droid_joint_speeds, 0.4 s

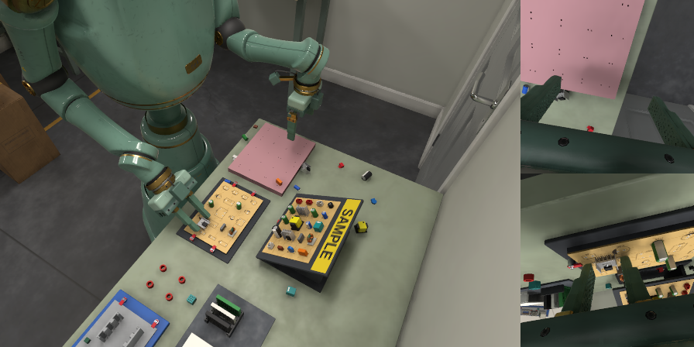R joints -32 -4 3 110 15 -36 -1, 304 -242 833, 71 0 -70, -1 100 0, 33. L joints 12 -6 -14 96 47 -135 64, 389 135 897, 0 0 -100, 0 100 0, 110. Torso joints 472. Base. Camera 650 -555 1585, -30 54 -79, 86 51 1

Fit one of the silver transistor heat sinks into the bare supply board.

[0.01, 0.00, 0.00, -0.02, 0.00, 0.01, 0.00, 0.70, 0.00, 0.00, 0.00, 0.00, 0.00, 0.00, 0.00, 0.00, 0.000, 0.000, 0.000, 0.000]
